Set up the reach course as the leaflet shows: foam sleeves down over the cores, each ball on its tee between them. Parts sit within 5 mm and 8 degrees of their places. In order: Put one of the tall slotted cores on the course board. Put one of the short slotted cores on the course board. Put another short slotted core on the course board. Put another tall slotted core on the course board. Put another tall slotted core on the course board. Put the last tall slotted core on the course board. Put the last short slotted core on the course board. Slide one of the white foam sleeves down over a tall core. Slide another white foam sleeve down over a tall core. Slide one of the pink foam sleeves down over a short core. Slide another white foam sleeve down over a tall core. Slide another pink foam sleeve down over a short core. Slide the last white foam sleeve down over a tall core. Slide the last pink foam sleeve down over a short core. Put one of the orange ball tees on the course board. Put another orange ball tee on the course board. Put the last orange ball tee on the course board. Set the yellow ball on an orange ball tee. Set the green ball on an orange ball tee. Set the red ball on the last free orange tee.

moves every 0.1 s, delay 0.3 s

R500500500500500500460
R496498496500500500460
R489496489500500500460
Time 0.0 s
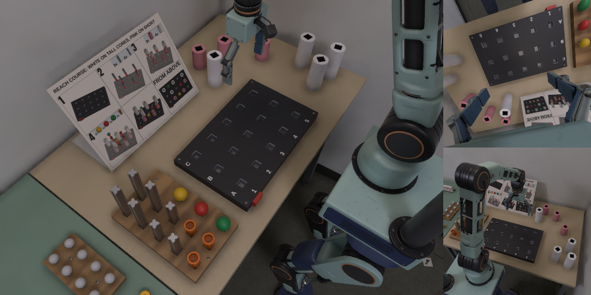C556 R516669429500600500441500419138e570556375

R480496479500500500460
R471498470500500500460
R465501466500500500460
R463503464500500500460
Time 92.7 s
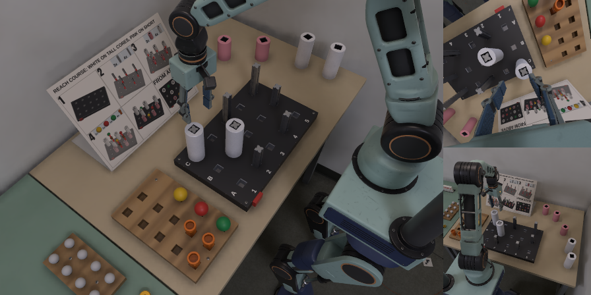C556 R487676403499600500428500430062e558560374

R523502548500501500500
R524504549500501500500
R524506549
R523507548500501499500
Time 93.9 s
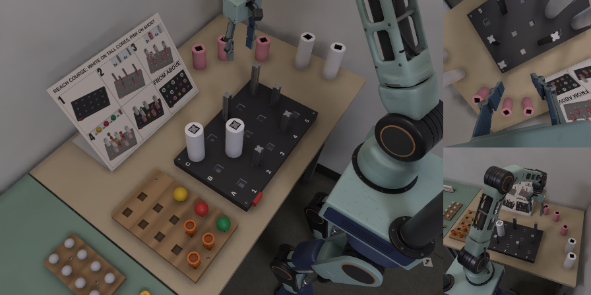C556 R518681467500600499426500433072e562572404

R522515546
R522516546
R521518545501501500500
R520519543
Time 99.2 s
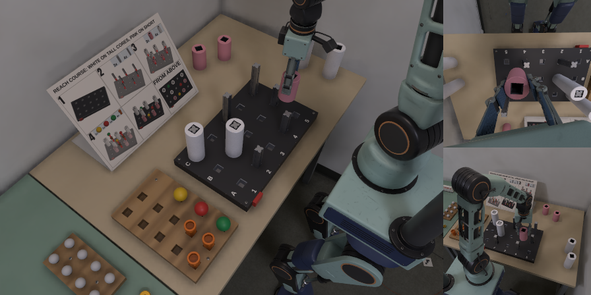C556 R551681423500600501467501406050e587551369

R500509500
R500504501
hold
hold
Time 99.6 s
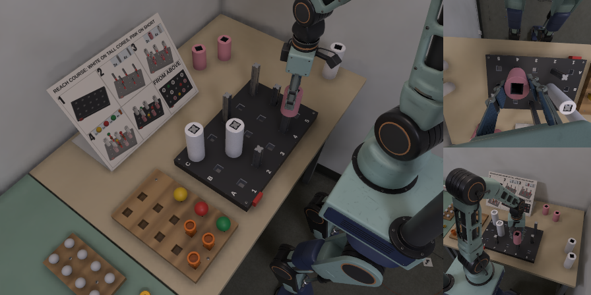C556 R551686417500600499470500405050e586551370

R500501500
R499503500501499500500
R498504500
R499505500
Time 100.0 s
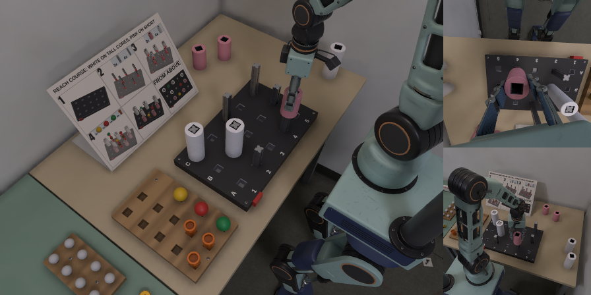C556 R551687417500600499470500405050e586551371

R500506500
R500506500
R500505500
R500504500
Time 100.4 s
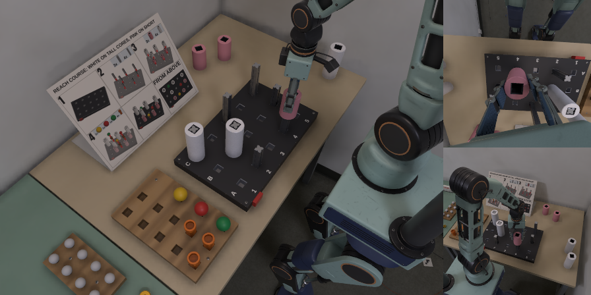C556 R551689417500600500471500404050e585551372

hold
hold
hold
R500506500
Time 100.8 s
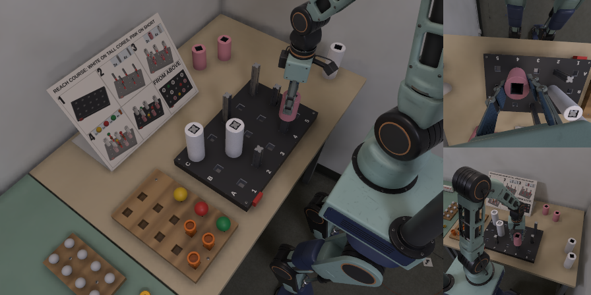C556 R551690418500600500471500404050e584552374

R500514500
R500522500
R500527500
R500529500
R500528500
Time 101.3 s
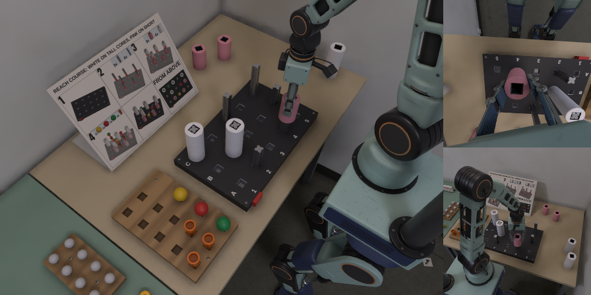C556 R551695418500600500471500404050e581553378

R500523500
R500515500500500500515
R500507500500500500512
hold
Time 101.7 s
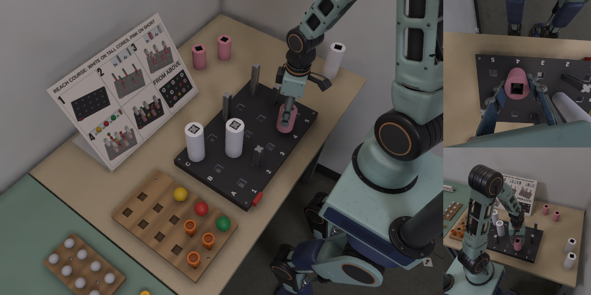C556 R551707417500600500471500404050e574559388

hold
R500498500
R500489500
R501476500
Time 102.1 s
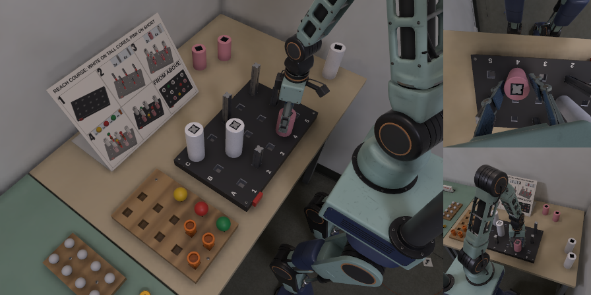C556 R551710417501600500471500404062e573560390

R502462501
R503452505
R510454515
R519461527500501500510
